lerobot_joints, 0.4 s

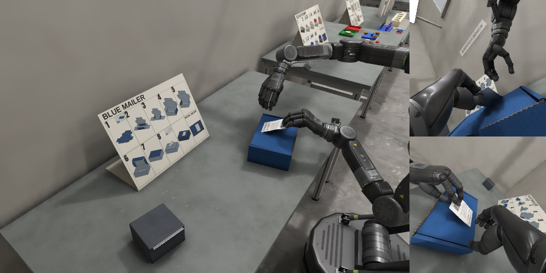R joints 86 29 -82 69 115 -59 -50, 576 -56 928, 2 14 -99, 16 98 14, 43, tips 15 17 124, 21 76 125, 4 76 125, -12 76 121, -27 79 109. L joints 14 9 -50 108 -78 -55 77, 499 20 910, 90 4 -43, -43 -3 -90, 0, tips 15 -40 124, 21 -50 126, 3 -51 125, -12 -50 121, -27 -49 109. Torso joints 266. Base. Camera 428 1034 1550, 31 -74 -60, -92 -39 1
{"right_j1.pos": 85.5, "right_j2.pos": 28.7, "right_j3.pos": -82.4, "right_j4.pos": 68.8, "right_j5.pos": 115.1, "right_j6.pos": -58.6, "right_j7.pos": -50.5, "right_grip.pos": 45, "right_thumb_x.pos": 15.3, "right_thumb_y.pos": 17.3, "right_thumb_z.pos": 124.5, "right_index_x.pos": 20.8, "right_index_y.pos": 75.8, "right_index_z.pos": 125.3, "right_middle_x.pos": 3.7, "right_middle_y.pos": 75.8, "right_middle_z.pos": 125.0, "right_ring_x.pos": -12.3, "right_ring_y.pos": 76.3, "right_ring_z.pos": 121.3, "right_little_x.pos": -27.5, "right_little_y.pos": 78.5, "right_little_z.pos": 109.5, "left_j1.pos": 13.7, "left_j2.pos": 8.5, "left_j3.pos": -50.0, "left_j4.pos": 108.4, "left_j5.pos": -77.8, "left_j6.pos": -55.1, "left_j7.pos": 76.6, "left_grip.pos": 0, "left_thumb_x.pos": 14.6, "left_thumb_y.pos": -39.9, "left_thumb_z.pos": 123.9, "left_index_x.pos": 20.6, "left_index_y.pos": -50.3, "left_index_z.pos": 125.6, "left_middle_x.pos": 3.5, "left_middle_y.pos": -51.4, "left_middle_z.pos": 125.1, "left_ring_x.pos": -12.0, "left_ring_y.pos": -50.0, "left_ring_z.pos": 121.4, "left_little_x.pos": -27.2, "left_little_y.pos": -48.7, "left_little_z.pos": 109.2, "t1.pos": 266.2, "forward.pos": 0.0, "left.pos": 0.0, "turn_left.pos": 0.0}

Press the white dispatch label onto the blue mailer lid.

{"right_j1.pos": 88.3, "right_j2.pos": 24.1, "right_j3.pos": -86.6, "right_j4.pos": 65.9, "right_j5.pos": 114.1, "right_j6.pos": -60.2, "right_j7.pos": -49.0, "right_grip.pos": 46, "right_thumb_x.pos": 15.2, "right_thumb_y.pos": 17.0, "right_thumb_z.pos": 124.7, "right_index_x.pos": 20.8, "right_index_y.pos": 76.7, "right_index_z.pos": 125.5, "right_middle_x.pos": 3.7, "right_middle_y.pos": 76.8, "right_middle_z.pos": 125.2, "right_ring_x.pos": -12.2, "right_ring_y.pos": 76.3, "right_ring_z.pos": 121.3, "right_little_x.pos": -28.0, "right_little_y.pos": 79.2, "right_little_z.pos": 109.0, "left_j1.pos": 12.5, "left_j2.pos": 8.5, "left_j3.pos": -50.1, "left_j4.pos": 108.6, "left_j5.pos": -77.2, "left_j6.pos": -55.4, "left_j7.pos": 76.2, "left_grip.pos": 0, "left_thumb_x.pos": 16.4, "left_thumb_y.pos": -50.1, "left_thumb_z.pos": 120.6, "left_index_x.pos": 20.3, "left_index_y.pos": -46.4, "left_index_z.pos": 124.3, "left_middle_x.pos": 3.8, "left_middle_y.pos": -48.3, "left_middle_z.pos": 123.6, "left_ring_x.pos": -12.0, "left_ring_y.pos": -49.4, "left_ring_z.pos": 120.9, "left_little_x.pos": -27.3, "left_little_y.pos": -49.0, "left_little_z.pos": 109.2, "t1.pos": 264.9, "forward.pos": 0.0, "left.pos": 0.1, "turn_left.pos": 0.0}
